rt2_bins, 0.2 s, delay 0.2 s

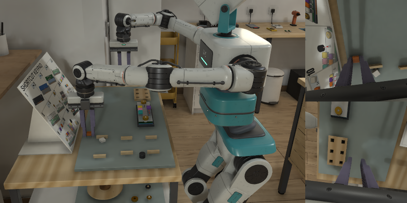R 471 -263 134, 0 0 -100, 100 0 0, 26. L 615 110 24, 0 0 -100, -100 -1 0, 21. Base. Camera 460 1183 653, -8 -90 -42, -100 8 1

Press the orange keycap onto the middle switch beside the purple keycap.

0 128 128 128 128 128 128 203 128 128 130 128 128 128 229 128 128 128
